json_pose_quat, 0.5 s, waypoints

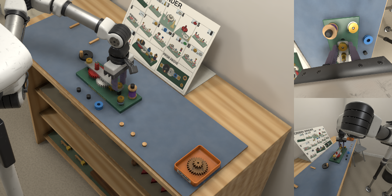R 638 -81 76, 0 0 -100, -100 -9 0, 33. Base. Camera -184 -929 1235, 53 45 -72, 69 -72 5
{"arm": {"position": [0.638, -0.081, 0.076], "rotation": [0.001, 0.737, -0.676, 0.001], "gripper": 0.033}, "base": [0.000, 0.000, 0.000]}

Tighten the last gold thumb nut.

{"arm": {"position": [0.638, -0.081, 0.074], "rotation": [0.002, 0.738, -0.674, 0.001], "gripper": 0.000}}
